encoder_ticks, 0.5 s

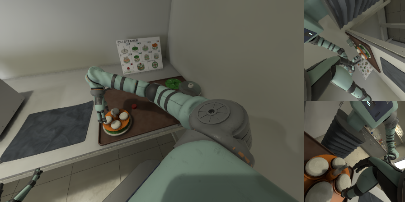R joints 59 28 -39 72 145 -136 -40, 447 -95 1103, 1 1 -100, -78 63 0, 60, tips 12 3 105, 18 75 105, 3 75 105. L joints -8 74 -16 127 -37 26 0, 369 225 1141, 90 -38 -21, 39 92 0, 81, tips 13 10 103, 18 -89 104, 3 -90 105. Torso joints 418. Base. Head -44 47. Camera 53 -54 1550, 49 -47 -73, -69 -72 1
2716,2363,1606,2866,3700,504,1593,60,12,3,105,18,75,105,3,75,105,1954,2895,1871,3491,1631,2349,2047,81,13,10,103,18,-89,104,3,-90,105,418,0,0,2048,1550,2580

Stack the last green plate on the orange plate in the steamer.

2753,2447,1644,2901,3728,558,1709,53,13,7,105,18,71,105,4,70,105,1955,2897,1871,3491,1632,2348,2049,81,13,10,103,18,-89,104,3,-89,105,417,0,0,2048,1551,2580
